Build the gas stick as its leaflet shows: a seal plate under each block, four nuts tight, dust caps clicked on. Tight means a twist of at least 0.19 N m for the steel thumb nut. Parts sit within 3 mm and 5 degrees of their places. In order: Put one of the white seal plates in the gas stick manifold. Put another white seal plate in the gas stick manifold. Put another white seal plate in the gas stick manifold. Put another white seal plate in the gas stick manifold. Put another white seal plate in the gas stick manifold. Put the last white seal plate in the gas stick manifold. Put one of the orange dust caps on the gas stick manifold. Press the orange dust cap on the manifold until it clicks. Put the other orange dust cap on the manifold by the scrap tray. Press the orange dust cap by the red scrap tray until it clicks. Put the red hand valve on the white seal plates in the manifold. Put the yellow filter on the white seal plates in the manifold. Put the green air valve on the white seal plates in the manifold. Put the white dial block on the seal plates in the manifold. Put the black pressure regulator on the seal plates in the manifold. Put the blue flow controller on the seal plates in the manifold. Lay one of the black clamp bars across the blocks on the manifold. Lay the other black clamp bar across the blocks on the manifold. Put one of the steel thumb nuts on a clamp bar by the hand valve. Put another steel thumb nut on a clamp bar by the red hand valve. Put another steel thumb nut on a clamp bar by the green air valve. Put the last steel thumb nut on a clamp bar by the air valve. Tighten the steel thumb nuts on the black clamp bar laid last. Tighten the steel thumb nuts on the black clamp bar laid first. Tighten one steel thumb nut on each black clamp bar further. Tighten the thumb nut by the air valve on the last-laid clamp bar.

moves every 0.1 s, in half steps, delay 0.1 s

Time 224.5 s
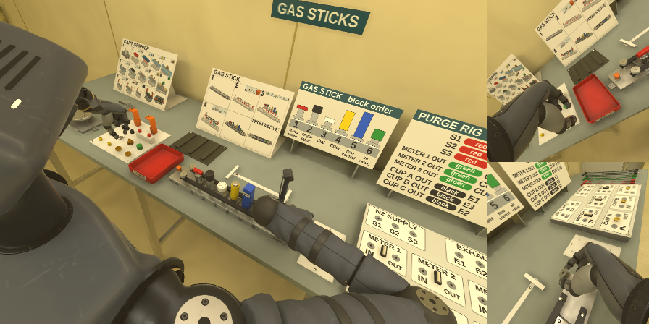C541 R551647362506569572595518475009t515529624i515562625m507545563r490542556l478542551e576599277 L405621415501600500449500414008t515470624i515436625m506457574r490460566l478461559e322581354

R451484474550476479500t502515495e477584418
R454488476548478481500t501514496i502486496e470576419
R458492479544480482500t501513496i502487496e462572421
R467504484537484484500t501514496e453570423
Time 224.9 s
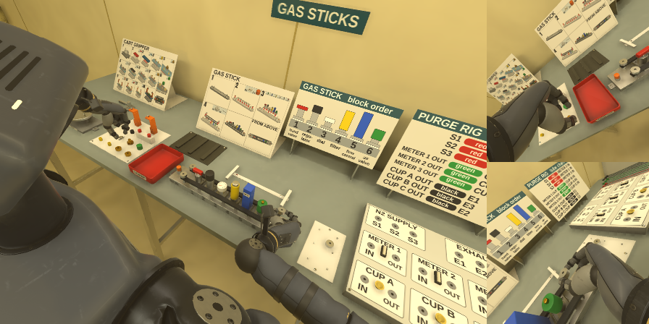C541 R540643357499537593600509497009t515530624i515562626m507545563r490543556l478542550e571617260 L405621415501600500449500414008t515470624i515436625m506457574r490460566l478461559e322581354

R474516488530486487500e444570425
R482530491519490490500e440566432
R491538494510496494500t502513497e444554449
R499532498e462534470
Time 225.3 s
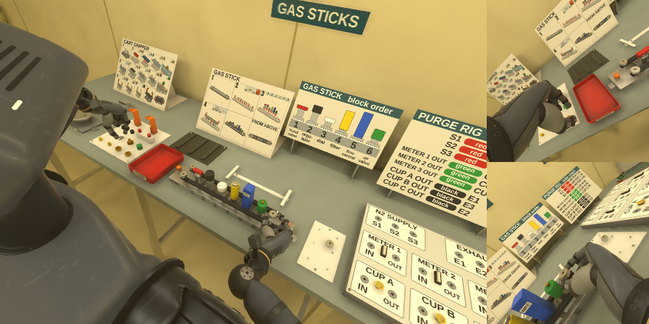C541 R535646355493520598600500508009t515530624i515562626m507545563r490543556l478542550e560632244 L405621415500600500449500414008t515470624i515436625m506457574r490460566l478461559e322581354

R500518500e482516487
Rt501512496i502487496
Ri502488496
Rt501511497i502489497
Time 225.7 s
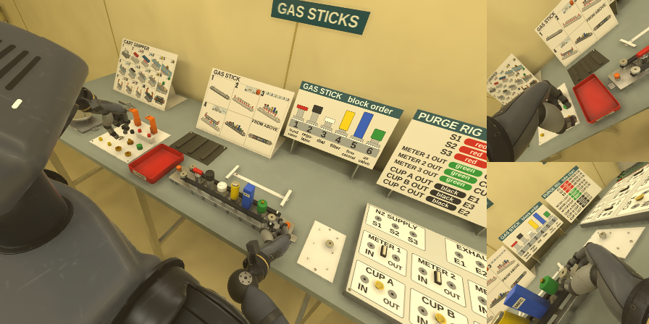C541 R535649355493519598600500507010t516529624i515562626m507545563r490543556l478542550e555636240 L405621415500600500449500414008t515470624i515436625m506457574r490460566l478461559e323581354

R500502498t501512497i502488496
R502504499500500498500t502517495i503483494l500500501
R502506499t502518495
R500508498500500498500t502520494i503482494e491506494
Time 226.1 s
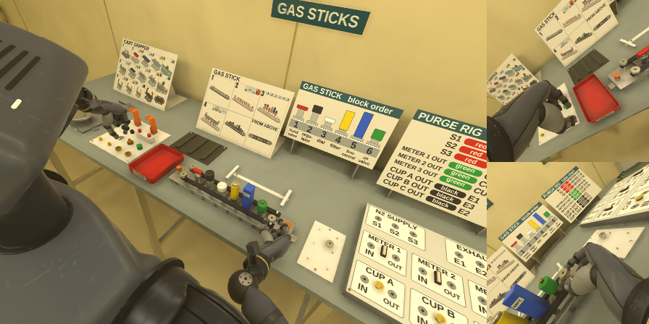C541 R535650354493519598600499507009t516529624i516562625m507545563r490543556l478542551e555636240 L405621415500600500449500414008t515470624i515436625m506457574r490460566l478461559e323581354

R500510498i503481493e488510491
R500510500t502519494e489510493
R500508500t501518495i502482494e493506496
Rt501517495i502483494e497502497
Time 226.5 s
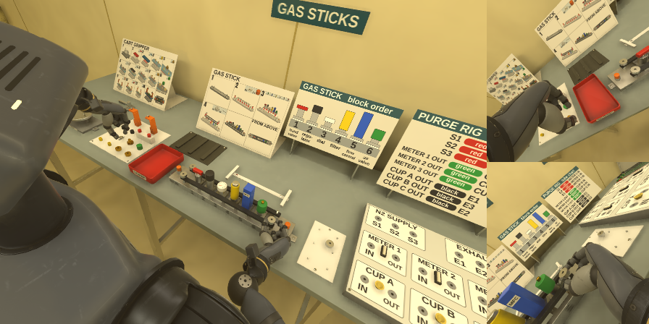C541 R535652354493519598600498507009t516530624i516562626m507545563r490544556l478542551e553638238 L405621415500600500449500414008t515470624i515436625m506457574r490460566l478461559e323581354

hold
Rt502515495i503484495
Ri503485495
R500504500t501514496i502486496
